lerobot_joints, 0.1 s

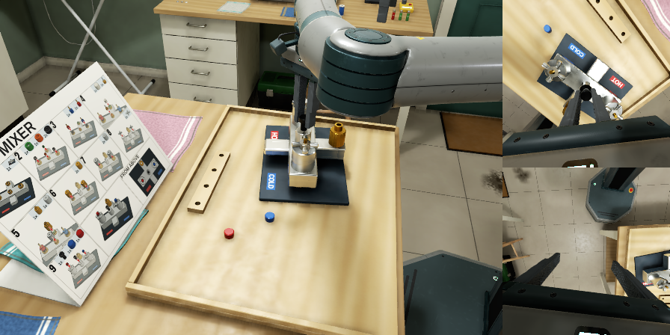R joints 86 43 -59 124 -76 115 -97, 476 -214 264, 0 0 -100, 0 100 0, 128. L joints 99 46 -99 114 95 -86 -47, 553 228 139, 0 1 -100, 91 -42 0, 24. Torso joints 744. Base. Camera 300 1063 687, 33 -71 -63, -91 -42 0
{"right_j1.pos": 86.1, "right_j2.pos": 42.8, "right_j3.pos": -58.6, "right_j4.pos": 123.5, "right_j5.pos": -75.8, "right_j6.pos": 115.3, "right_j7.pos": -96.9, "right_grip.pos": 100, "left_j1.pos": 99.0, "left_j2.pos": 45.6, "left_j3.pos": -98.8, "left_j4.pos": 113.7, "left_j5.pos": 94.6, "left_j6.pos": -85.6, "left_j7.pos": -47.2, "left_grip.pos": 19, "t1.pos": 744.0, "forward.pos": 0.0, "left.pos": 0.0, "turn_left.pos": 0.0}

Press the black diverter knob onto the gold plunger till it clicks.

{"right_j1.pos": 86.0, "right_j2.pos": 42.8, "right_j3.pos": -58.6, "right_j4.pos": 123.5, "right_j5.pos": -75.8, "right_j6.pos": 115.3, "right_j7.pos": -96.9, "right_grip.pos": 100, "left_j1.pos": 98.9, "left_j2.pos": 45.7, "left_j3.pos": -98.8, "left_j4.pos": 113.6, "left_j5.pos": 94.7, "left_j6.pos": -85.6, "left_j7.pos": -47.3, "left_grip.pos": 13, "t1.pos": 744.0, "forward.pos": 0.0, "left.pos": -0.1, "turn_left.pos": 0.0}
